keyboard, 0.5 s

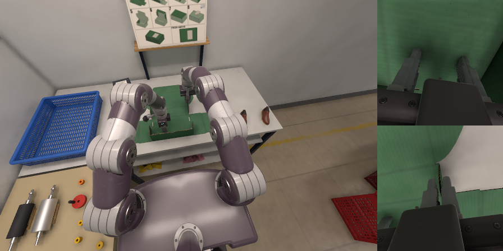R -8 670 632, -3 99 10, 99 1 17, 10. L -152 735 463, 0 100 0, 17 0 -98, 58. Base. Head -11 57. Camera 750, 0 84 54, 100 0 0

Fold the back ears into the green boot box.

R> f1 s1 x9
